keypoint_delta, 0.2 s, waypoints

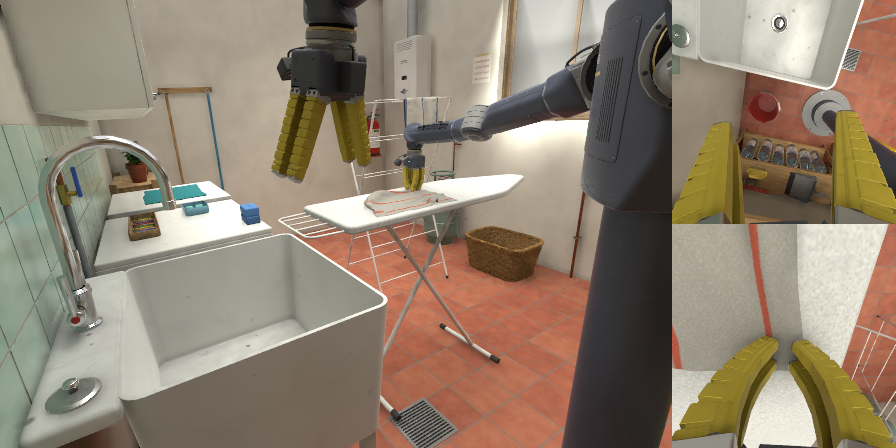R 325 342 1547, -3 100 7, -43 -8 90, 15. L -20 77 499, -12 99 10, 66 0 75, 110. Camera 679, -2 30 95, 100 6 0

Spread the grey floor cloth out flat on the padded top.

R505501506500501513501499503 L500500500
